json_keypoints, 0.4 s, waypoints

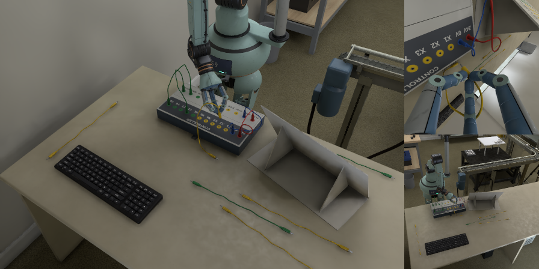R 395 195 160, 40 62 -68, 54 44 72, 7, tips 0 -18 147, 10 -2 142, -6 -2 140. Base. Camera 1336 759 1147, -58 -39 -71, -56 83 0
{"arm": {"points": [346.5, 120.6, 240.9, 387.4, 188.7, 150.0, 401.9, 200.5, 169.3], "thumb": [0.0, -17.9, 147.1], "index": [10.1, -1.9, 142.2], "middle": [-5.9, -1.7, 140.4]}, "base": [0.0, 0.0, 0.000]}

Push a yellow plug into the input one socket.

{"arm": {"points": [350.4, 132.0, 220.3, 375.7, 204.8, 127.2, 383.0, 223.2, 148.0], "thumb": [0.0, -16.2, 146.8], "index": [-7.2, -4.1, 131.9], "middle": [10.3, -4.4, 129.7]}, "base": [-0.2, -0.1, 0.000]}
